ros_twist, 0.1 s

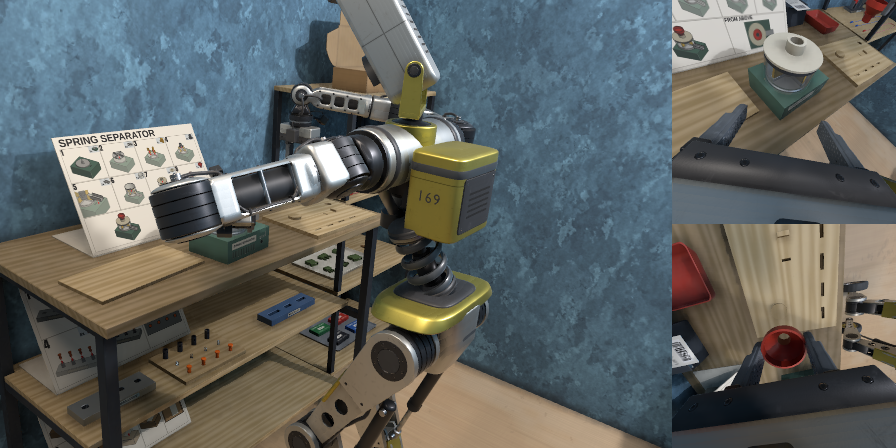R 528 -227 176, 0 0 -100, -100 -7 0, 53. L 386 177 122, 60 -56 -57, -68 -73 0, 98. Base. Camera -536 1004 573, 56 -76 -33, -79 -61 8

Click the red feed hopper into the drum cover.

right_twist: {linear: {x: -0.019, y: 0.200, z: 0.034}, angular: {x: 0.00, y: 0.00, z: 0.00}}
right_gripper: {position: 0.043}
left_twist: {linear: {x: 0.000, y: 0.000, z: 0.000}, angular: {x: 0.00, y: 0.00, z: 0.00}}
left_gripper: {position: 0.098}
cmd_vel: {linear: {x: 0.000, y: 0.000}, angular: {z: 0.00}}
